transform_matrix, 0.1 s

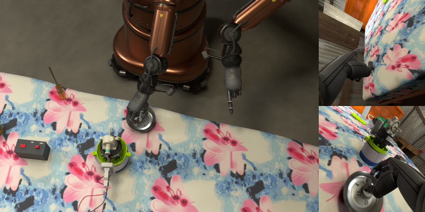R 642 66 48, 28 13 -95, 82 -54 16, 4, tips 15 27 90, 15 51 91, 6 37 62, -8 34 55. L 528 361 158, 15 24 -96, -95 -24 -21, 5, tips 19 -60 89, 22 -120 82, 4 -34 54, -8 -32 49. Camera 1172 264 1273, -44 -11 -89, -25 97 1
right matrix: 0.497 0.822 0.278 0.642 0.828 -0.545 0.131 0.066 0.259 0.165 -0.952 0.048; gripper: 0.004; thumb: 0.015 0.027 0.090; index: 0.015 0.051 0.091; middle: 0.006 0.037 0.062; ring: -0.008 0.034 0.055
left matrix: 0.285 -0.947 0.148 0.528 -0.939 -0.245 0.241 0.361 -0.192 -0.207 -0.959 0.158; gripper: 0.005; thumb: 0.019 -0.060 0.089; index: 0.022 -0.120 0.082; middle: 0.004 -0.034 0.054; ring: -0.008 -0.032 0.049

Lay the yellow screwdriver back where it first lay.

right matrix: 0.497 0.822 0.276 0.641 0.829 -0.545 0.130 0.039 0.257 0.164 -0.952 0.068; index: 0.015 0.050 0.091; middle: 0.006 0.036 0.061; ring: -0.008 0.033 0.055
left matrix: 0.285 -0.947 0.148 0.528 -0.939 -0.245 0.242 0.361 -0.193 -0.208 -0.959 0.158; gripper: 0.004; thumb: 0.019 -0.059 0.089
